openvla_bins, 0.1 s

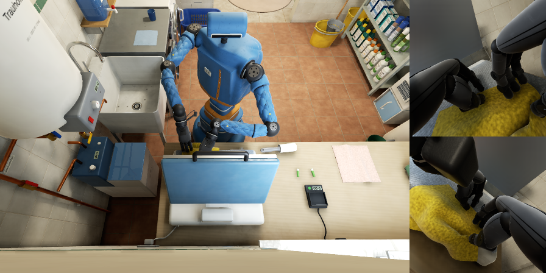R -90 59 1210, 11 65 75, 15 74 -66, 24, tips 17 27 124, 25 67 125, 6 68 124, -14 67 121. L -37 124 1183, -35 68 64, 17 -63 76, 0, tips 18 -36 122, 24 -56 124, 6 -44 74, -13 -40 66. Camera 2075, 0 -46 -89

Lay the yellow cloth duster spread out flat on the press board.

128 128 128 128 128 128 81 128 129 128 128 128 128 128 127 128 128 128 128 128 128 128 128 128 128 6 128 129 129 128 126 129 128 128 129 128 128 128
